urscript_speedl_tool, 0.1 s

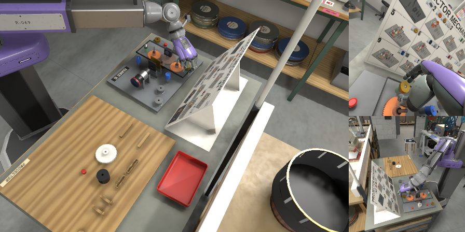R 105 778 787, 0 100 1, 66 1 -75, 39, tips 14 21 122, 24 75 123, 6 75 123, -9 31 78, -18 32 70. Base. Camera 842, 5 83 56, 100 -6 0

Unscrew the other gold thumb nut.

speedl(in_tool([-0.002, 0.008, 0.000, 0.01, 0.06, 1.87]), a=5)
rq_move(171)
set_thumb([0.000, 0.000, 0.000])
set_index([0.000, 0.000, 0.000])
set_middle([0.000, 0.000, 0.000])
set_ring([0.000, 0.000, 0.000])
set_little([0.000, 0.000, 0.000])
set_base([0.000, 0.000, 0.00])
